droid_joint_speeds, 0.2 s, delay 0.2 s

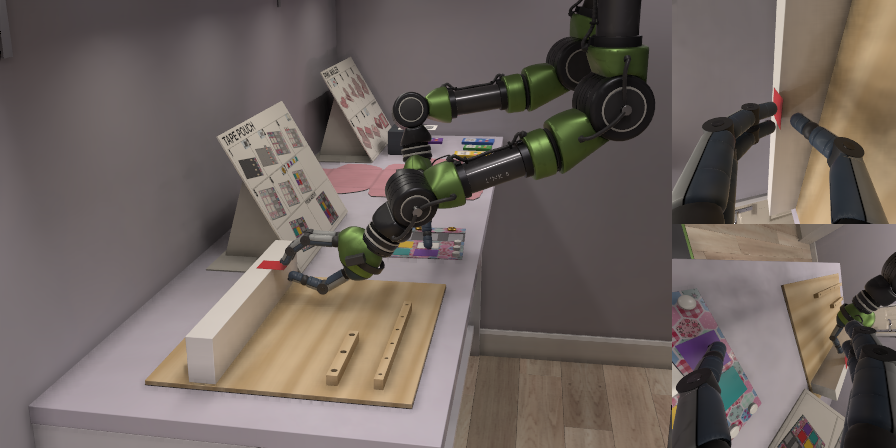R joints -25 12 70 16 -90 -74, 422 98 86, -25 77 -59, 7 62 78, 126, tips 0 -75 145, 12 74 147, -12 74 147. L joints 27 -8 81 14 -40 -25, 539 397 78, 95 19 -26, -26 -5 -96, 15, tips 0 16 146, 12 -16 146, -12 -16 146. Torso joints 777. Base. Camera -81 1583 562, 40 -87 -29, -91 -41 -3

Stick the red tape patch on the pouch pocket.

[0.00, -0.01, 0.06, 0.00, -0.05, 0.01, 0.00, 0.000, 0.000, 0.000, 0.000, 0.000, 0.000, 0.000, 0.000, 0.000, 0.00, 0.01, -0.01, 0.00, -0.01, 0.00, 0.99, 0.000, -0.014, -0.001, 0.000, 0.013, 0.000, 0.000, 0.011, 0.000, -0.001, 0.000, 0.000, 0.00]
